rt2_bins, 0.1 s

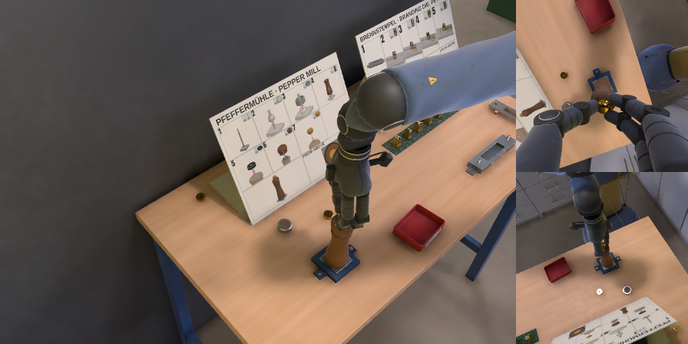R 645 -220 185, -1 1 -100, -90 44 1, 10, tips 0 -17 175, 15 18 177, -15 14 177. Base. Camera 237 337 1034, 53 -43 -73, -63 -77 -1

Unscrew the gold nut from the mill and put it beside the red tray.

0 128 129 128 128 128 166 255 128 128 128 128 128 128 128 128 128 128 128 128
